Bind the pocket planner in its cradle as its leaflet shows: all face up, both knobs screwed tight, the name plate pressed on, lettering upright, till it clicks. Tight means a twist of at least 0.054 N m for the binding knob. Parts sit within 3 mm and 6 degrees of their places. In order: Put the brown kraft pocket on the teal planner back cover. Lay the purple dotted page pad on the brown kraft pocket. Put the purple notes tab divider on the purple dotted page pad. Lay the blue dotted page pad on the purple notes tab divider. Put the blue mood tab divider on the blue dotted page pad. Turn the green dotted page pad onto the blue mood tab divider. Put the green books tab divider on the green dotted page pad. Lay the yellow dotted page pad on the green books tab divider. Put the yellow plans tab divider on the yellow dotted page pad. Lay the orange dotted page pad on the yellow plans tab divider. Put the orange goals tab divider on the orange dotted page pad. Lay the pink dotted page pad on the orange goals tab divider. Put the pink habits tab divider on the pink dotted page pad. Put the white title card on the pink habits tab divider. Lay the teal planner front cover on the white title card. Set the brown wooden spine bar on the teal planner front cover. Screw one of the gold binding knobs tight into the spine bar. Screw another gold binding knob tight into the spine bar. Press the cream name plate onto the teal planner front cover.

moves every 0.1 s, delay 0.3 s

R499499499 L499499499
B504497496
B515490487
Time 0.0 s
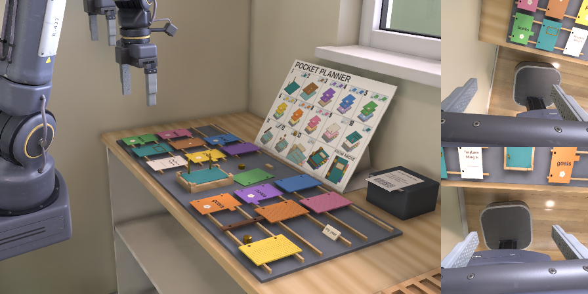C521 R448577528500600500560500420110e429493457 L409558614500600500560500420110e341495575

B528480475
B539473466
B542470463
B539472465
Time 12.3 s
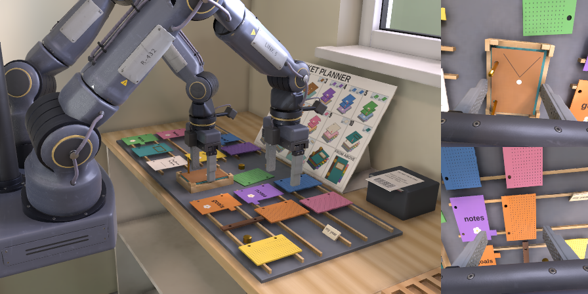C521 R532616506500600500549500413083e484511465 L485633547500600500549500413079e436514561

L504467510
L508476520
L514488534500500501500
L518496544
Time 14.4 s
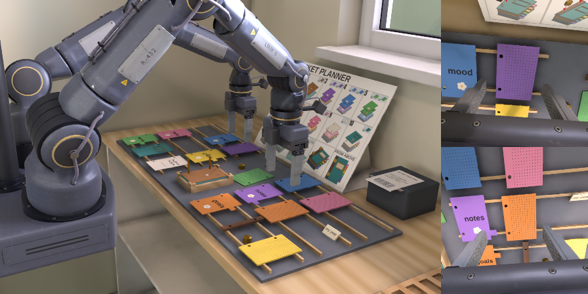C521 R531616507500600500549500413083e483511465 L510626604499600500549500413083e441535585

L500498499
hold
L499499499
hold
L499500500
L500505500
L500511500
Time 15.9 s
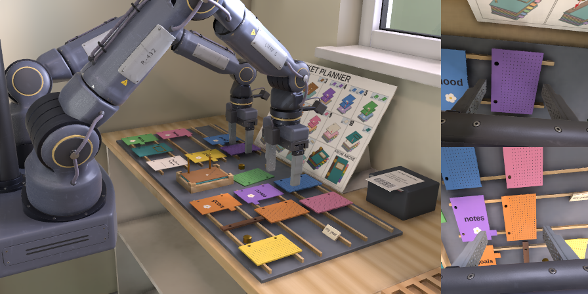C521 R532616507500600500549500413083e483511465 L511636604499600500549500413083e444540586

hold
hold
hold
hold
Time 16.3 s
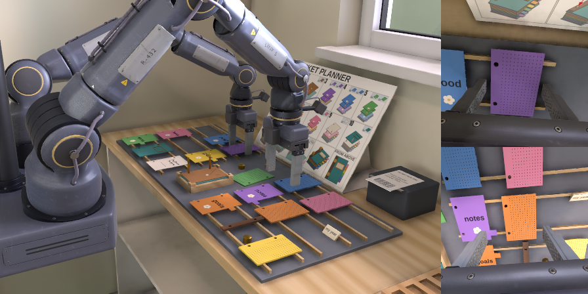C521 R532616507500600500549500413083e483511465 L511636604500600500549500413083e444540586

hold
hold
hold
hold
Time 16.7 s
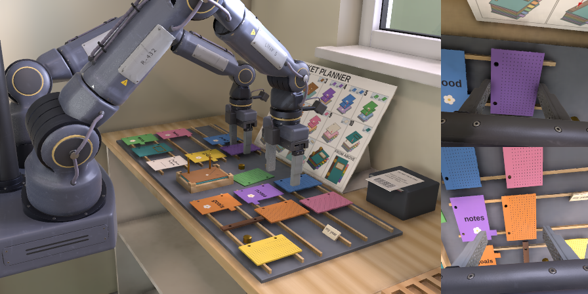C521 R532616507500600500549500413083e483511465 L511636604500600500549500413069e443540586

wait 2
L499494499
L499486499
L498472496
L495463491
L490461480
L485467469
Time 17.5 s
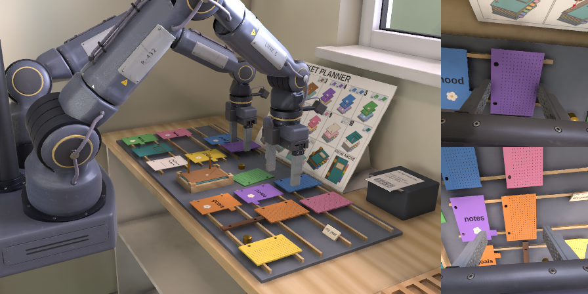C521 R532616507500600500549500413083e483511465 L511633604500600500549500413069e443539585

L481479460500500501500
L479490454e487475486
L478498452
L477499450
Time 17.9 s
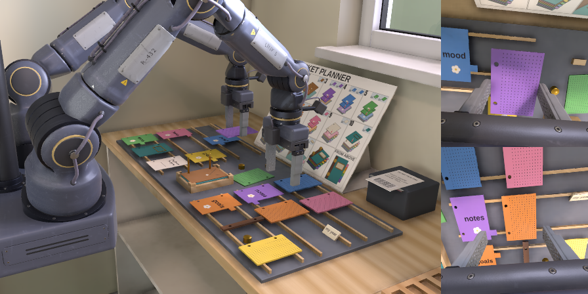C521 R531616507500600500549500413083e483511465 L506618594500600500549500413069e438527582

L477498451
L477499451
L477499450
L478500452
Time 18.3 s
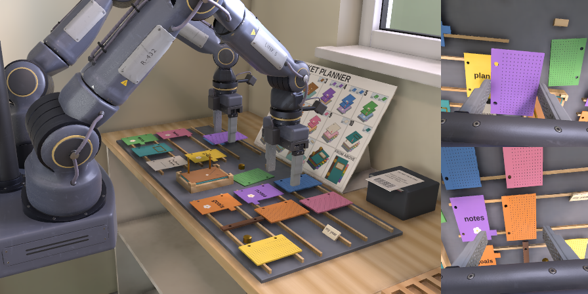C521 R531616506500600500549500413083e483511465 L497617574500600500549500413069e432516575

L481500459
L484502467
L490506480
L495509491
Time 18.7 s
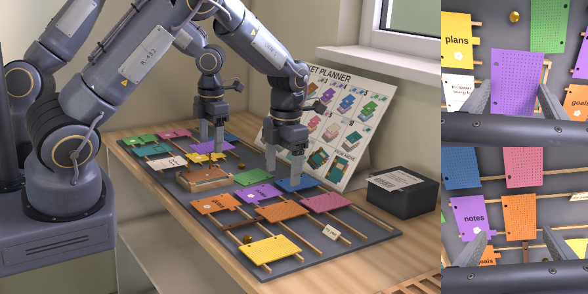C521 R532616506500600500549500413083e483511465 L490617557500600500549500413069e429510566

L497507498
hold
hold
hold
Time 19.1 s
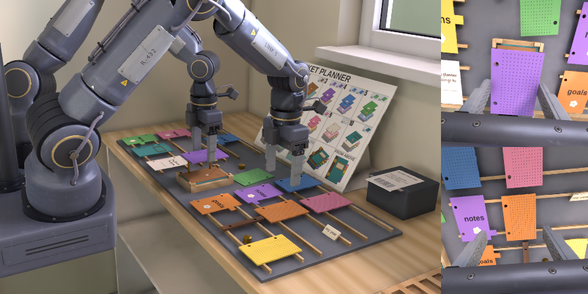C521 R532616506500600500549500413083e484511465 L485620547499600500549500413069e429508562

L499500499
L499502499
L499503499
L499504500
L499504500
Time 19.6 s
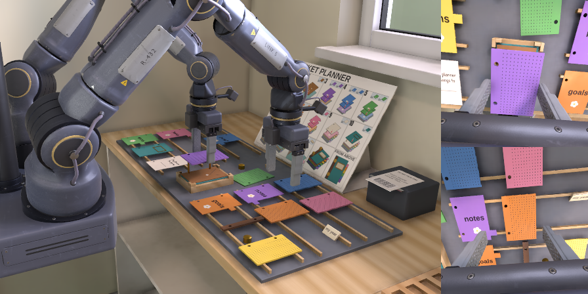C521 R532616506500600500549500413083e483511465 L485621547499600500549500413069e429509562

L499505500
L499505500
L499505500
L499505500
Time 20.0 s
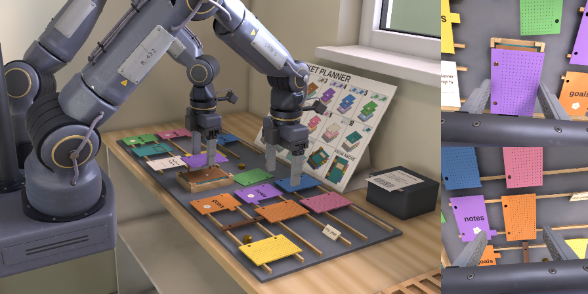C521 R532616506500600500549500413083e483511465 L485623547499600500549500413069e430509561

L499506500
L498506500
L498506500
L499505500
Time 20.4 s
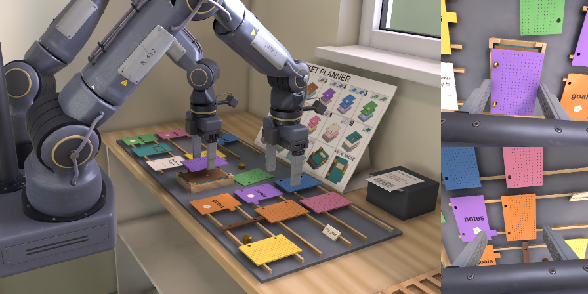C521 R532616506500600500549500413083e483511465 L485625547500600500549500413069e432510561

L499505500
L499505500
L499506500
L499506500
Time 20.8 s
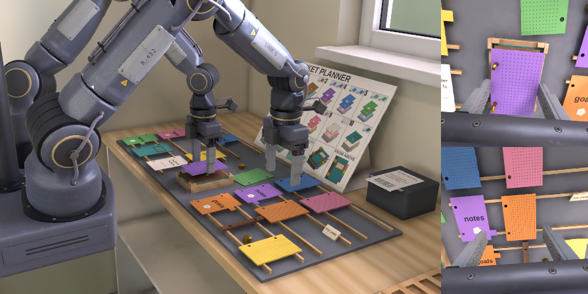C521 R532616506500600500549500413083e483511465 L485628547499600500549500413069e433512561

L499505500
L499505501500500499514
L499505501500500500510
L499504500
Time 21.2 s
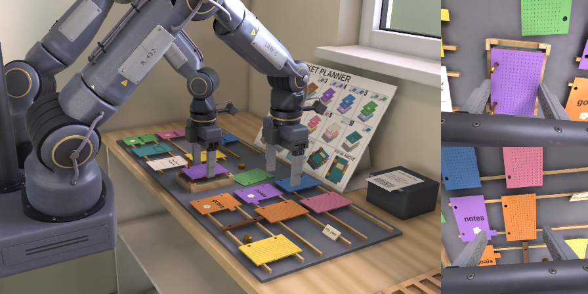C521 R532616506500600500549500413083e483511465 L485630547499600500549500413069e435513561

hold
hold
hold
hold
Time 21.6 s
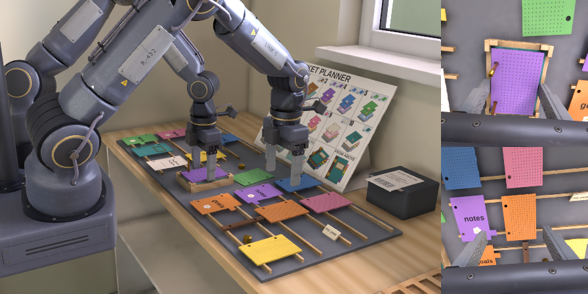C521 R532616506500600500549500413083e483511465 L485632547499600500549500413072e436514561

hold
R496502505 L499492500
R492505512 L499484500
R486510523 L499471501
R481514532 L500464504500500499504
R478517537 L501468515
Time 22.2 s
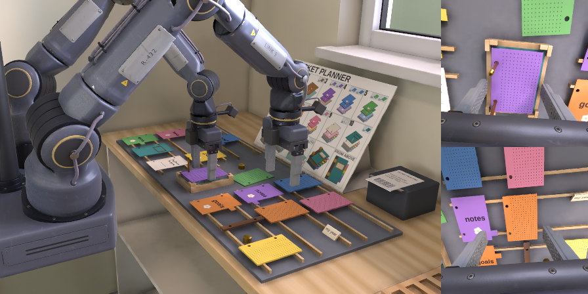C521 R531617508500600500549500413083e484511465 L485630547499600500549500413079e435514561

R479517535 L503480528
R484513527 L505491543
R490507517 L506497552
R495503508 L506499558
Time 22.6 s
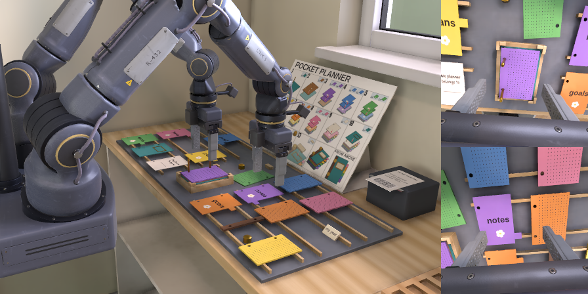C521 R523623521500600499549500413083e484514474 L485618551500600500549500413083e428508563

L506500557
R499499500 L507502558
L507505557
L507508556
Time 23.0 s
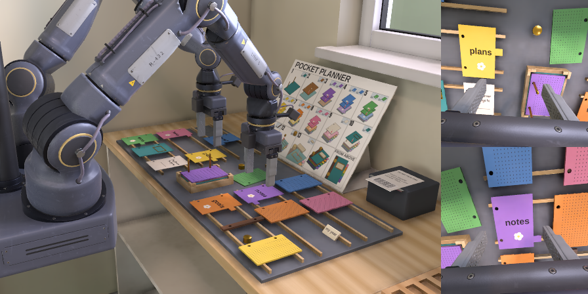C521 R520626527500600499549500413083e484516480 L488617572500600499549499413083e426510572

L507510556
L507511554
L507512554
L506512553
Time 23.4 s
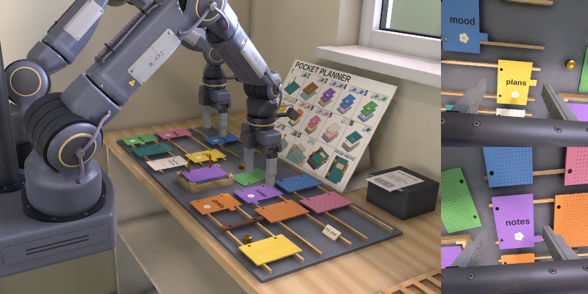C521 R520626527500600500549500413083e484516480 L492619596500600499549499413083e427516582

L505511547
L504508534
L503505521
L501501509501501500500
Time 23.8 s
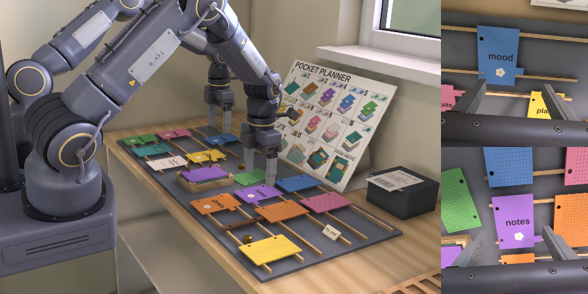C521 R520626527500600500549500413083e484516480 L495625618500600499549499413083e430527592

L500500503
L499499500
hold
R499500499
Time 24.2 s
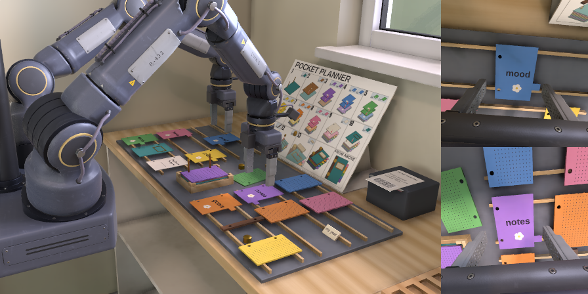C521 R520626527500600500549500413083e484516480 L496627626500600500548500413083e432533596

R499505499
R499511499
R499517499
R499520499
R499518499
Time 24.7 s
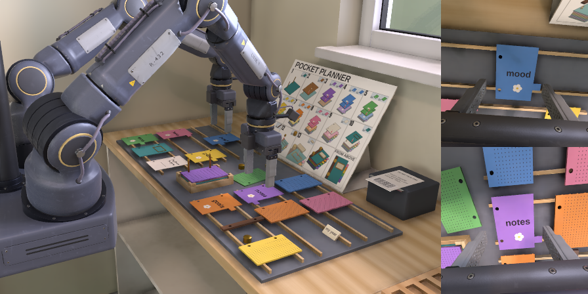C521 R520628527500600500549500413083e484516480 L496627626500600500548500413083e432533596

R499514499
R499507499
hold
hold
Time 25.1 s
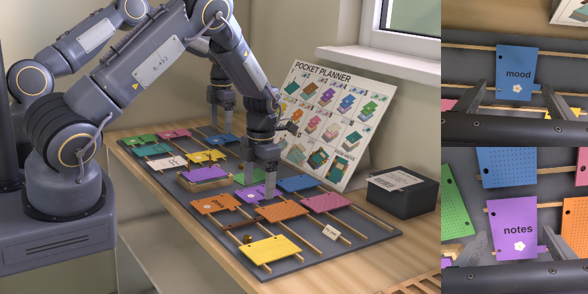C521 R520635527500600500549500413083e487520483 L496627626500600500548500413083e432533596

R499499500500501500478
hold
hold
hold
hold
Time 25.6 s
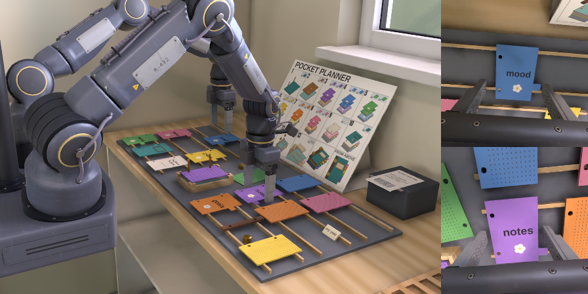C521 R520637527500600500549500413083e487521484 L496627626500600500549500413083e432533596

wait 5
R500499499
R500494499
R499486499
R496473502
R491463504
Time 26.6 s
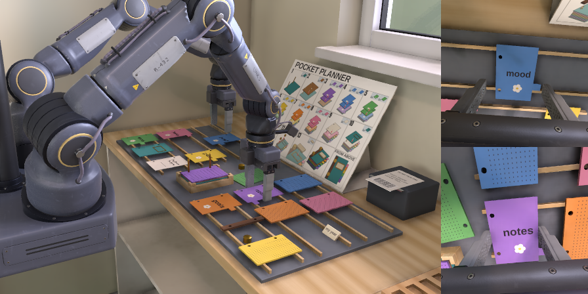C521 R520637527500600499549500413069e487521484 L496627626500600500549500413083e432533596

R481462510
R470467516
R462479522
R456489525500499501500
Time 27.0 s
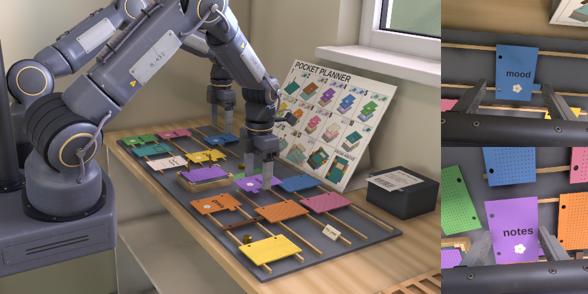C521 R519629528500600500549500413069e483516481 L496627626500600500549500413083e432533596

R455497525
R455499525
R460501522
R469503517
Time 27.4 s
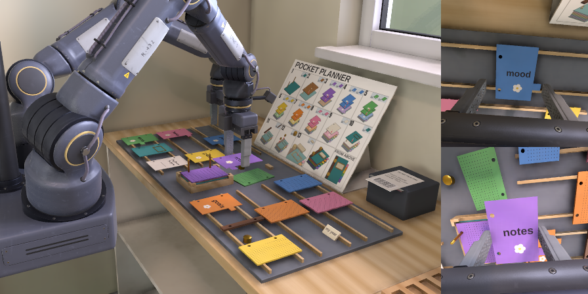C521 R504618536500600499549500413069e475509483 L496627626500600500549500413083e432533596

R481507510
R491509504
R497506501
R499502499
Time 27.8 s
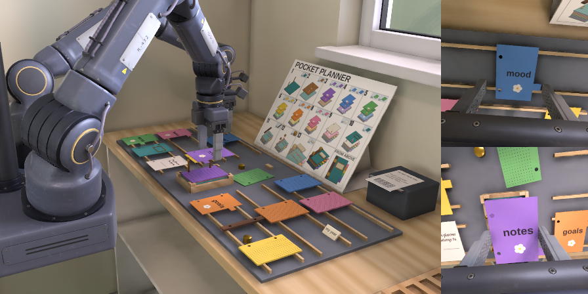C521 R489618545500600499549500413069e469508490 L496627626500600500549500413083e432533596

hold
hold
hold
hold
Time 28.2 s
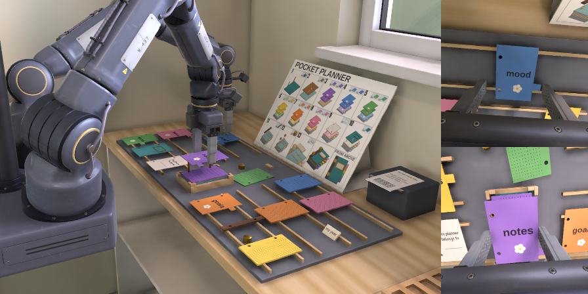C521 R486621547499600500549500413069e468509492 L496627626500600500548500413083e432533596

R499501500
R498503500500501499500
R498503499
R499503499
R500504499
R500505499
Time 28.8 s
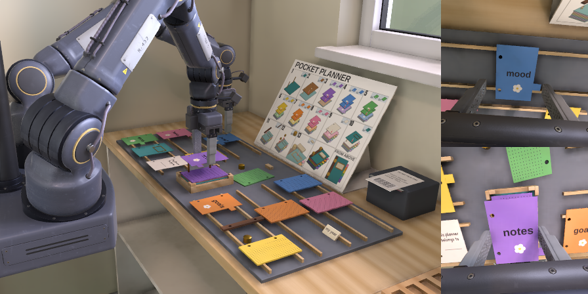C521 R485622547500600500549500413069e468509493 L496627626500600500549500413083e432533596

R500505499
R500505499
R499505499
R499505499
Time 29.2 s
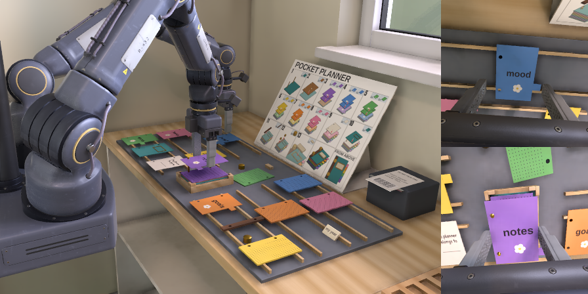C521 R485624547500600499549500413069e468510494 L496627626500600500549500413083e432533596

R499505499
R500505499
R500505499
R500506499
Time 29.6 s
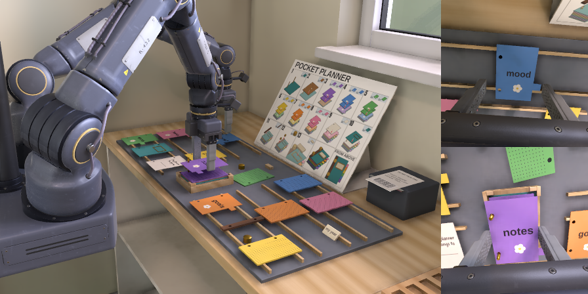C521 R485626547500600499549500413069e469511495 L496627626500600500548500413083e432533596

R499505499
R499505499
R499505499
R499505499501500500514
